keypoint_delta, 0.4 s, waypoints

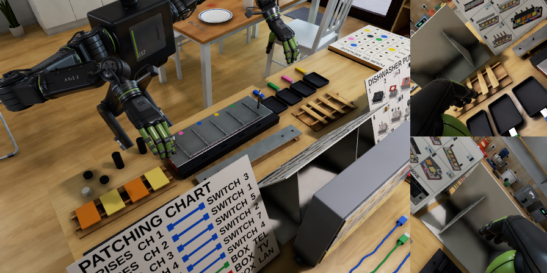R -155 558 525, 7 95 -29, 71 -25 -66, 96, tips 15 -12 123, 21 106 124, 4 106 125, -13 107 122, -28 104 102. L 267 603 1037, 4 100 -6, -59 7 80, 96, tips 15 12 123, 21 -106 124, 4 -106 125, -13 -107 122, -28 -104 102. Base. Camera 767, -3 71 70, 100 5 0

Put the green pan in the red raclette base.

R455510489500482589466540550t500500500i500500500m500500500r500500500l500500500 L500500500t500500500i500500500m500500500 B500500500
